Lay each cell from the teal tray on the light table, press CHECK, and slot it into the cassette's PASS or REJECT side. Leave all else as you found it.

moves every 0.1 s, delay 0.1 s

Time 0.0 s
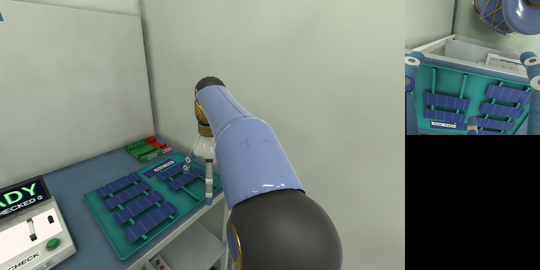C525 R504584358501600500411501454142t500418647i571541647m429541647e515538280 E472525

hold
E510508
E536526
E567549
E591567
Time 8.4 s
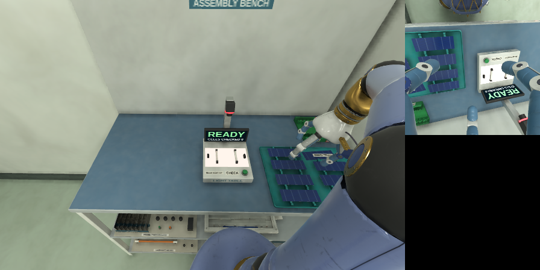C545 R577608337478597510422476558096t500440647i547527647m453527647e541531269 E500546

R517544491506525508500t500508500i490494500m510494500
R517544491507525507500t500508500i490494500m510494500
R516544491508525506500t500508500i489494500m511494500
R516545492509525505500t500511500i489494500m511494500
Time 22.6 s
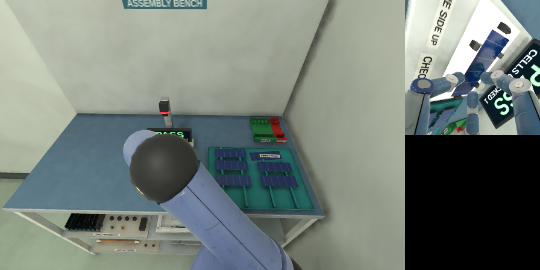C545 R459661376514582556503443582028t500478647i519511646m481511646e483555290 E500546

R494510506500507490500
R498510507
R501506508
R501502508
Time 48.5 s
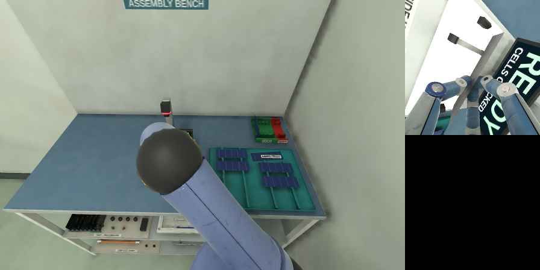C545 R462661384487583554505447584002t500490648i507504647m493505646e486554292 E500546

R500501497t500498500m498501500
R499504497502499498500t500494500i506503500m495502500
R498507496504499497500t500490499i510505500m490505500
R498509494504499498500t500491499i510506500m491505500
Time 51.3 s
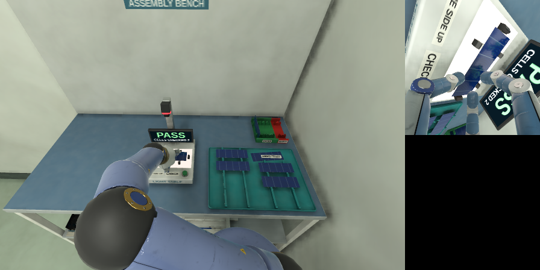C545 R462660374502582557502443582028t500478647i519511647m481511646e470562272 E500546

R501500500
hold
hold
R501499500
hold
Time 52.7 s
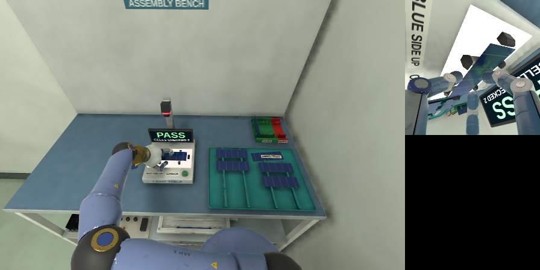C545 R457666379536577552503443582034t500475647i521512647m479513646e454594271 E500546

R500500508
R500498508
Rt500498501
hold
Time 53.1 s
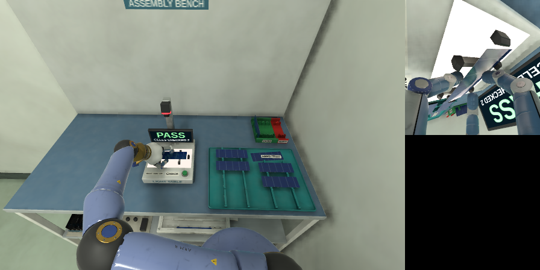C545 R457666383536577552503443582033t500476646i521512647m479513646e454595274 E500546

hold
R500496501t500503500i497499500m502499500
R500493501t500506500i495497500m504497500
R500492501
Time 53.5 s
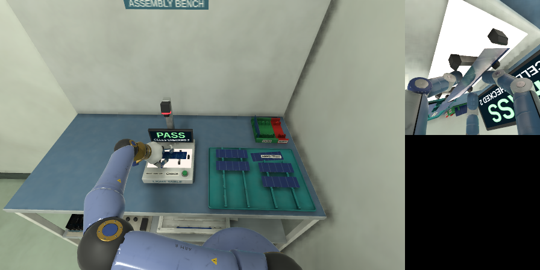C545 R457665383536577552503443582033t500475647i521512647m479513646e454595274 E500546

R500493502t500506500i495497500m504497500
R500494502t500506500i495497500m504498500e499503500
R500494501t500506500i495497500m504498500e499502499
R500495500t500506500i495497500m504498500e500499500
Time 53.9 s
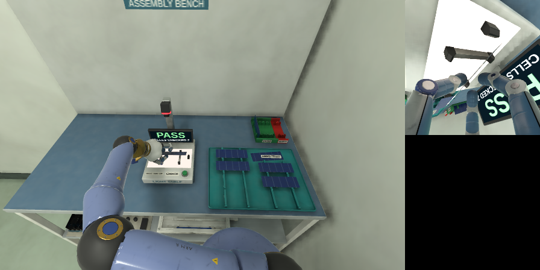C545 R457662384536577552503443582019t500483647i515509647m484509647e454594275 E500546

R500496501t500506500i495497500m504498500e501498501
R500497501t500506500i495497500m504498500e501498500
Rt500506500i495497500m504497500
R500498500t500502500m504497500
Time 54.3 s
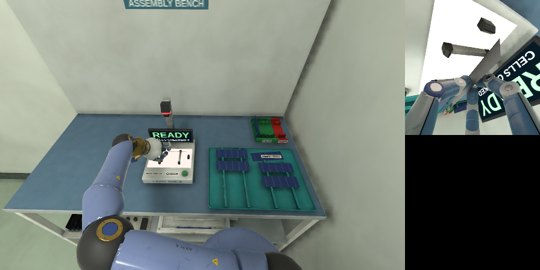C545 R457660384536577552503443582007t500491647i509505647m488507647e454593275 E500546

Rt500500499i499499499m505497500
Rm505497500
R501498500m506497499
R502490497t500506498i494496497m503498497
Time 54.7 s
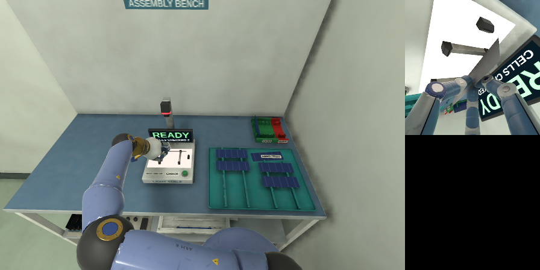C545 R457660384536577552503443582003t500490647i508505647m492505648e454593275 E500546

R506482494500499500500t500509496i490494495m505496495
R515479496498495500500
R527481500496490500500t500507497i493495496
R543487508494485499500i494494496m506496496
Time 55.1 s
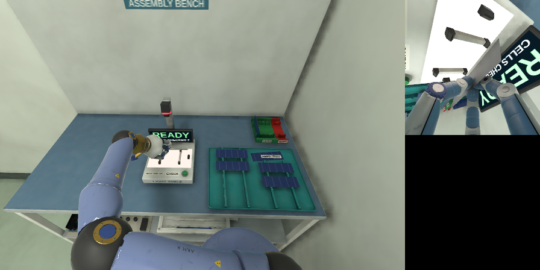C545 R460654383534578553500444583000t500492647i506504647m493505646e456587273 E500546

R557492513493481498500t500506497
R565494517492478497500
R567494519492477497500
R566496520492477496500e562456543
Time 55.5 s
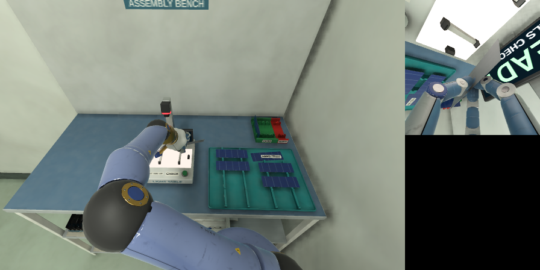C545 R482650387522583552476453585000t500492647i506504647m493505646e470564281 E500546

R565497521492476496500i493495496e565466543
R564497523493476495500e566476541
R564497526494477494500e564486538
R564498528494477494500e559496536
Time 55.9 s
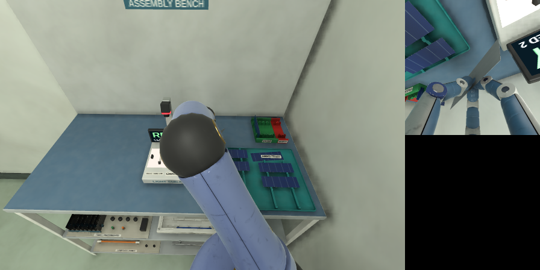C545 R510649396509587548445464576000t500492647i506504647m493505646e497549298 E500546

R564499531495477494500e553504535
R563501533496478494500
R561502534496479493500
R561503535497479493500
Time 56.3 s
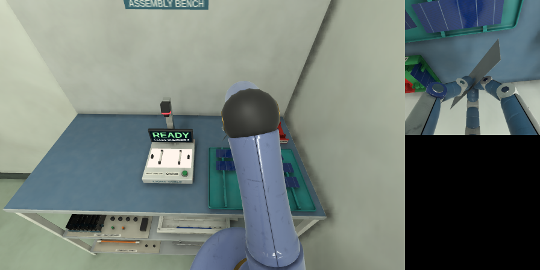C545 R537649408503590543420476555000t500492647i505504647m493505646e520550313 E500546

R561504536498478493500
R559504534499479493500
R555503532500480493500
R548502528501483494500
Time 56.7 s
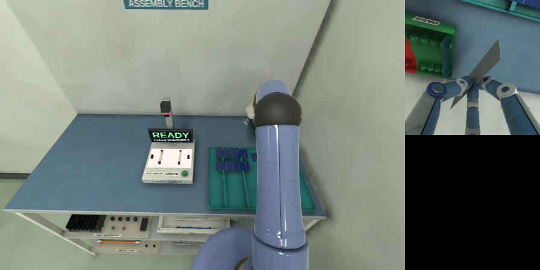C545 R563650423499592539405488528000t500492647i505504647m493505646e539562326 E500546

R538502523501486495500
R525505516501491497500
R513508509501495498500
R505506504
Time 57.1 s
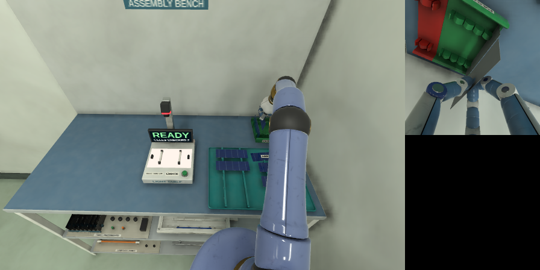C545 R580651433498592538400495507000t500492647i505504647m493505646e552577334 E500546

R501502501
hold
hold
hold
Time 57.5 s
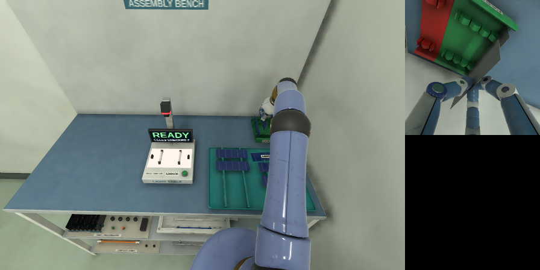C545 R581653434498592539400495505000t500492647i505504647m493505646e554579335 E500546

hold
hold
R499500500
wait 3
R501511498501500499500
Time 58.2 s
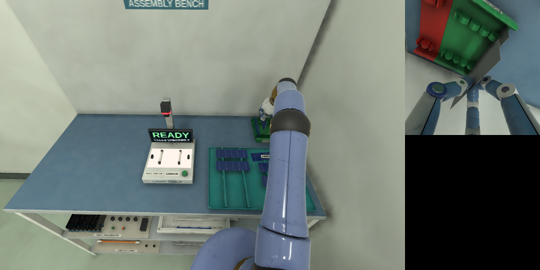C545 R581653434498592539400496505000t500492647i505504647m493505646e553579335 E500546

R501521497501501497500e492499501
R500523497501501498500e493501502
R500519499501501499500
R501515499501500500500
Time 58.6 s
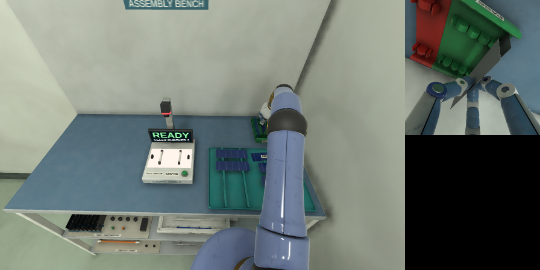C545 R581660433500592540400498506000t500492647i505504647m493505646e552579335 E500546

R501511499
R501507497
R500505496
R500504497499500500500
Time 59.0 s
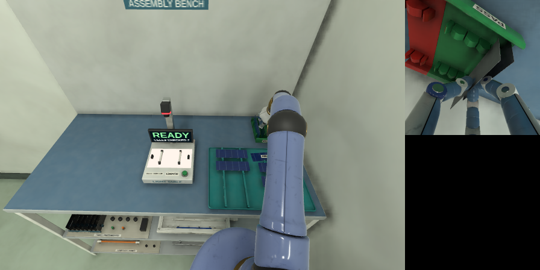C545 R582665432500591541400498506000t500492647i505504647m493505646e552580336 E500546

R500504500498500500500
R500505502497500500500
R499506502496500500500
R499506503496500500500
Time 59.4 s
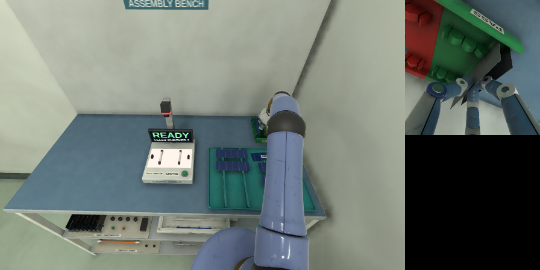C545 R581667432500592538400498506000t500492647i505504647m493505646e552582336 E500546

R499506503496500500500
R500504502
hold
hold
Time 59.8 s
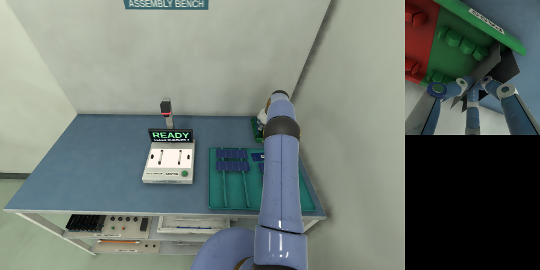C545 R581670433500594533400498506000t500492647i505504647m493505646e552588339 E500546

hold
Rt500505498i495496497m505497498
Rt500502499i498499499m502499499
Rt500499500i501500500m499500500
Rt500499500i501501500m499501500
Rt500498500i502501500m498501500
Rt500498500i502501500
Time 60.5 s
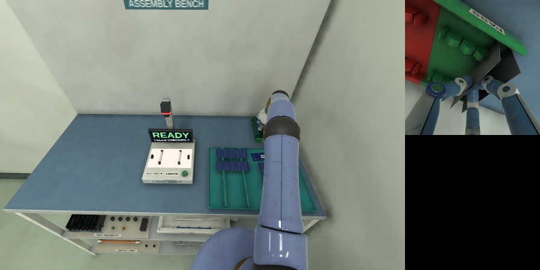C545 R581670433500594534400498506003t500490647i507506647m492506647e553588339 E500546

Rt500494500i506503500m495502500
Ri505502500m496502500
Rt500497499i504501500
Ri503501500
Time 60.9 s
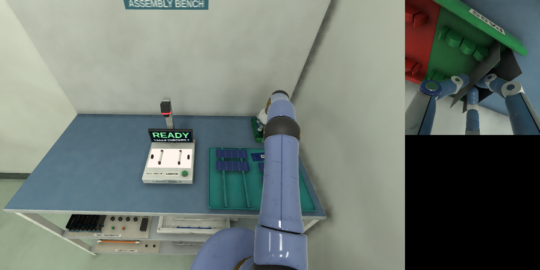C545 R581670433500594534400498506012t500485647i511507646m488507647e553588339 E500546

hold
Ri502501500
R500499499
R500493499i502501501
R500485500
R500480500498501500500
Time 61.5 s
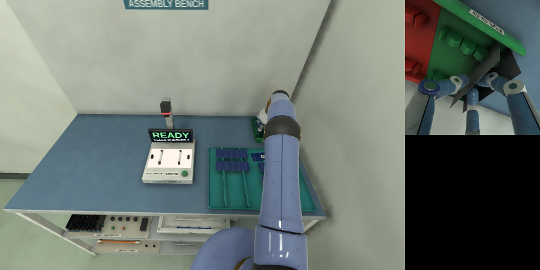C545 R581669433500594534400498506014t500485646i513507646m487508647e553587338 E500546

R499478498496502501500i499500500
R493476492494506502500
R486476484493511504500
R477484474492517505500
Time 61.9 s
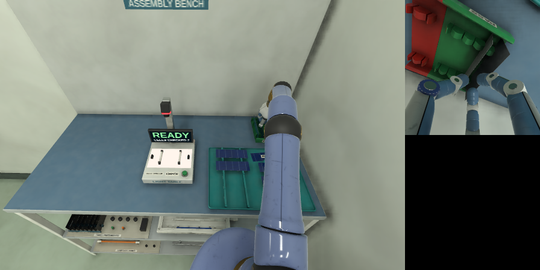C545 R580659431500596529401497511015t500485646i514508647m487508647e552585338 E500546

R472493464492523507500
R466498457494528508500
R462500454495530507500e464459475
R460501452498531507500e463461471
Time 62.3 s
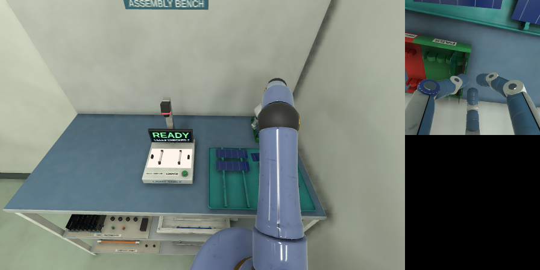C545 R568655417498598520410490542014t500485646i513508647m487508647e542569331 E500546

R461501451501532506500
R463502449504532506500
R462502449507532505500
R462501450510532504500
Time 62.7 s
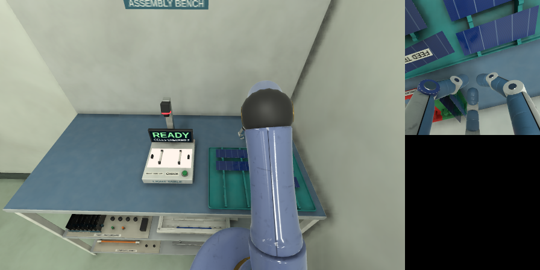C545 R551656397499597524440480577014t500485646i513508647m487508647e527552317 E500546

R463500452512531503500
R465502454514529502500
R468504459515526502500
R474509467514521502500
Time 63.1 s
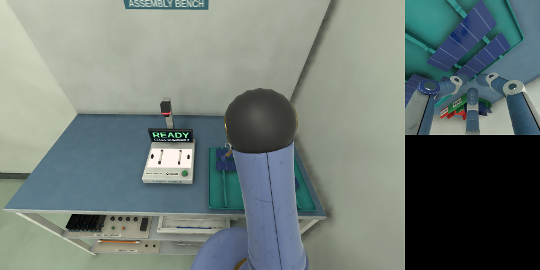C545 R535656377509591540481462590014t500485646i513508647m487508647e515541296 E500546

R481514475512516501500
R490518486509509500500
R496518493506504499500
R499512497503501500500
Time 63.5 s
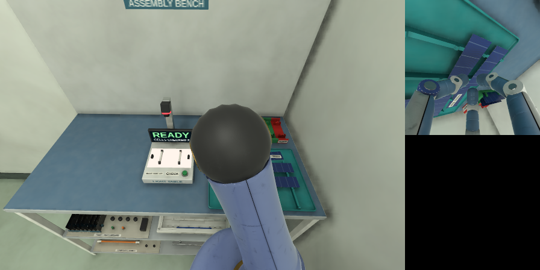C545 R527661367519582553503445584014t500485646i513508647m487508647e506541290 E500546

hold
hold
hold
R507506503t500497500i503501500m497501500
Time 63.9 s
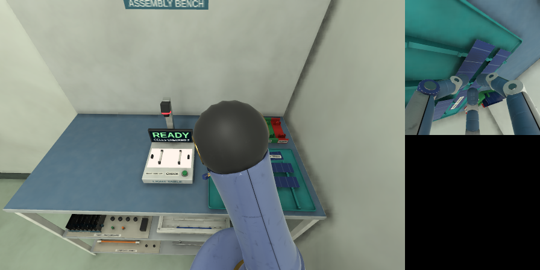C545 R526664366519581556504443582014t500485646i513508647m487508647e506542292 E500546

R514512506500501500500t500493500i506503500m494503500
R518514507
R517514506500501500500
R511514505
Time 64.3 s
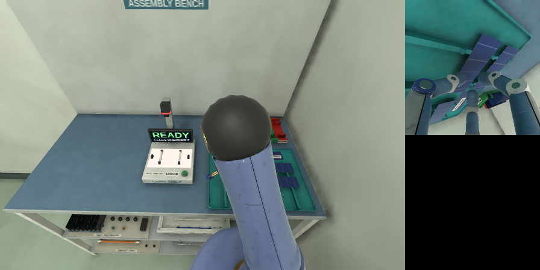C545 R531668368520581555504443582025t500479646i517510647m483510647e510544299 E500546

R504514505
R500510506
R499507507
R499504507
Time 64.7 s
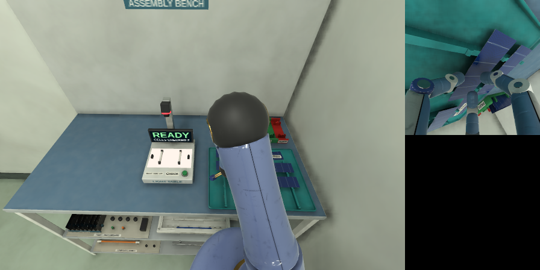C545 R534674370521581555505443582028t500478646i519511647m481511647e512548306 E500546

R500502507
R501500507
R501499506
hold
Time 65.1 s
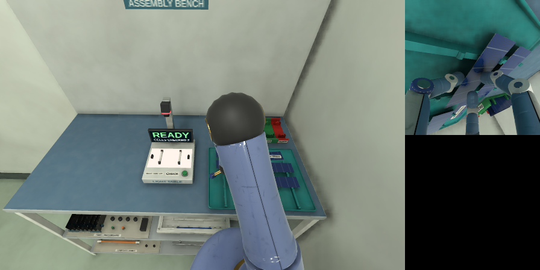C545 R534675373520581555505443582028t500478646i519511647m481511647e511549308 E500546

R500499501
hold
hold
R500496501t500502500i497499500m503499500
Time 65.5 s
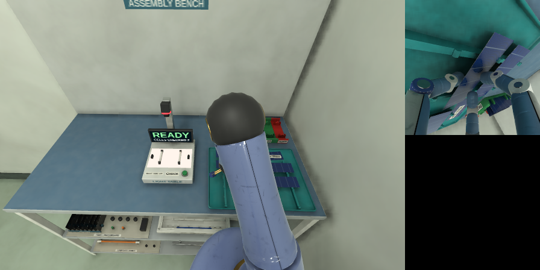C545 R534675374520581555505443582028t500478646i519511647m481511647e511549308 E500546

R500493502t500505500i495497500m505497500
R500492503
R500493503t500505500i495497500m505497500
R500494502t500504500i495497500m505497500
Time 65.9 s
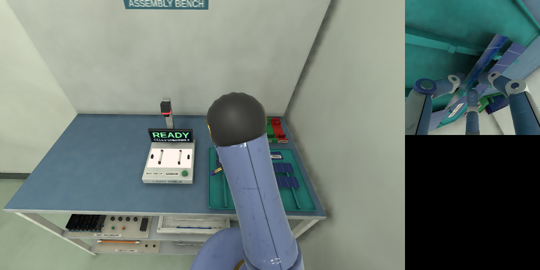C545 R534673375520581555505443582020t500482646i515509647m485509647e511548307 E500546

R500495502t500504500i495497500m505497500
R500496501t500505500i495497499m505497499
R500497501t500505500i495497499m505497499
Rt500505500i495497500m505497500
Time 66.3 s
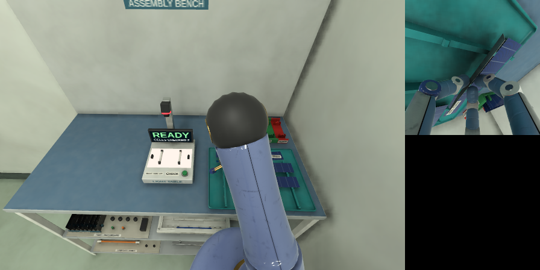C545 R534670376520581555505443582007t500487646i510505647m490506647e511547305 E500546

R500499501t500505500i496498500
R500499500t500501499i498499499m501499499
R500498500t500504497i494497496m505497496
R498489500t500505497i493496495m507496495
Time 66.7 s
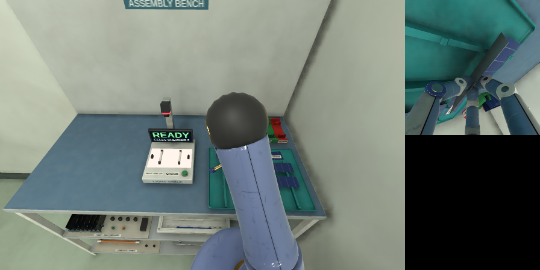C545 R534670376520581555505443582001t500490647i507504648m493504647e511547305 E500546

R495479500m507496496
R486474499t500505498i493496496
R474474499
R457481500
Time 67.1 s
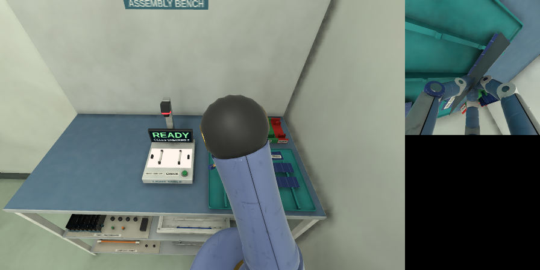C545 R531662376520581555505443582000t500491646i506504646m494504646e507544297 E500546

R442488501
R433493501500500499500
R429495500
R428495499500499500500
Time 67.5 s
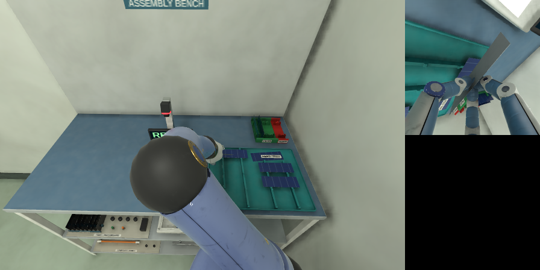C545 R509656376520581555505443582000t500491646i506504646m494504646e483551282 E500546

R430496499
R433496499e467539473
R437495499501499500500
R448497501
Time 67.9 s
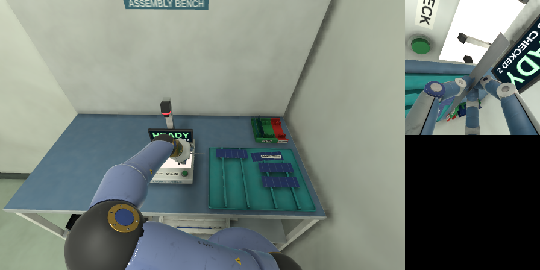C545 R478654376520581555504444582000t500491646i506504646m494504646e464569268 E500546

R462501505
R478505511
R490508514
R498506510
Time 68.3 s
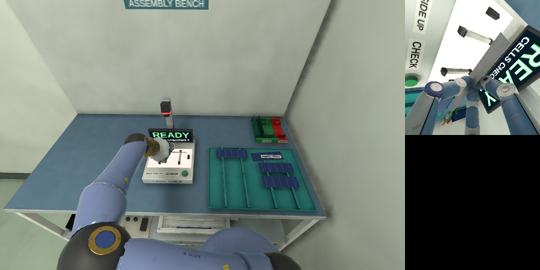C545 R461654379520581555504443582000t500491646i506504646m494504646e459578267 E500546

R500502504
hold
hold
hold
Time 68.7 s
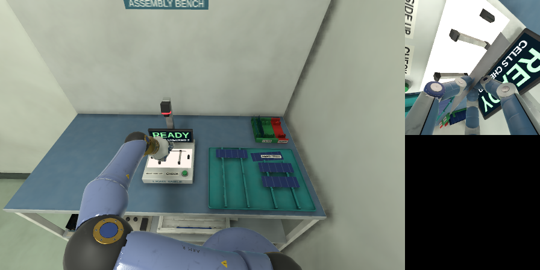C545 R460656381520581555503443582000t500491646i506504646m494504646e458580270 E500546

hold
R501499500
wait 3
R500506506499499500500
R500511510
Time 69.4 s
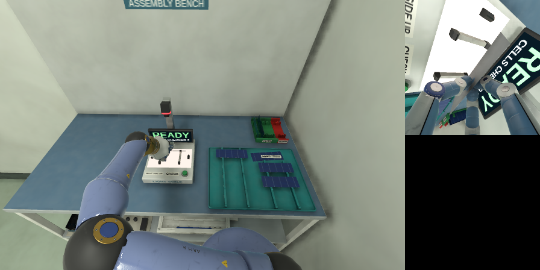C545 R460656382519581555503443582000t500491646i506504646m494504646e459579270 E500546

R500512509
R500508504
R501505501
R501503500
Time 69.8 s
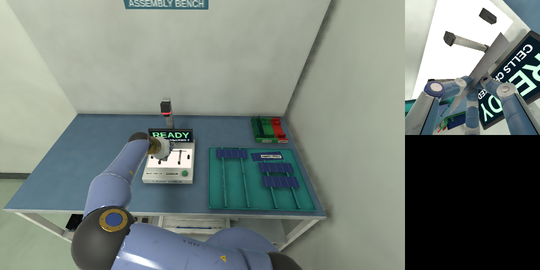C545 R460660385519581555503444583000t500491646i506504646m494504646e458582274 E500546

hold
R500500500
hold
hold
R500500499500500499500t500504498i495497497m505497497
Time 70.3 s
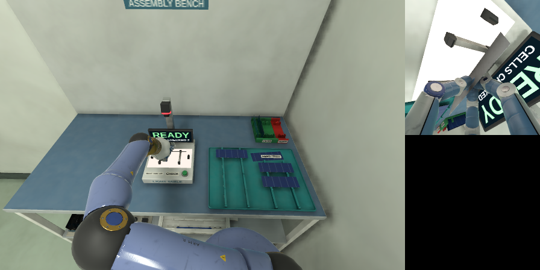C545 R461661385519581555503444583000t500491646i506504646m494504646e458582274 E500546

Rt500501499i498499499m502499499
R500501499t500499500i501500500m499500500
Rt500499500i501501500m499501500
R501501499t500498500i502501500m498501500
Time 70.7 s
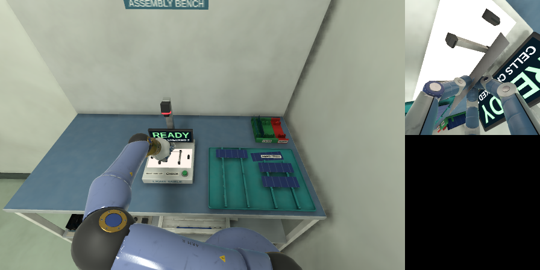C545 R461661384520581555502444583002t500489647i507504647m493504646e458582274 E500546

R501501498t500498500i502501500m498501500
R501504497t500495500i506503500m495503500
R501507497501500501500t500490500i510506500m490506500
R501509495i510505500
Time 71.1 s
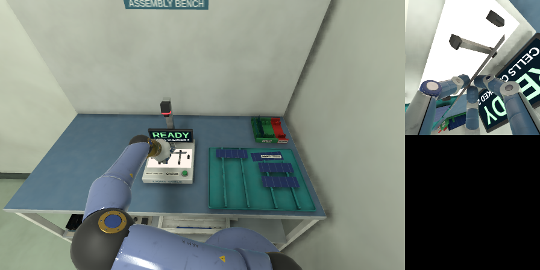C545 R461663384519581555502443582010t500485647i511506646m489506646e458582274 E500546

R500509493
R500507491i503502500
R501503489
R503498487e500497487
